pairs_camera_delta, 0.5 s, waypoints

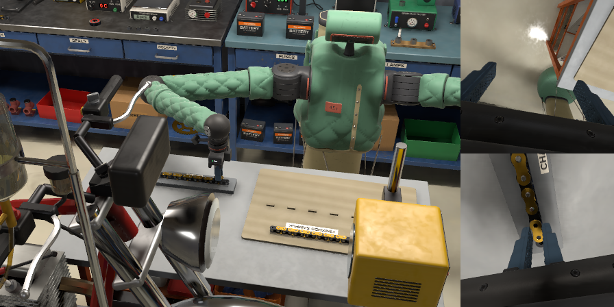R -40 77 2031, 1 80 60, 19 -60 78, 15. L 819 -10 1757, 1 80 61, -99 -7 11, 110. Base. Camera 1342, -1 -80 -60

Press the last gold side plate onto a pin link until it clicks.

R: position x=+1 y=+3 z=+2 grip=-15 | L: position x=+0 y=+0 z=+0 | base forward=+0 left=+0 turn_left=+0.0
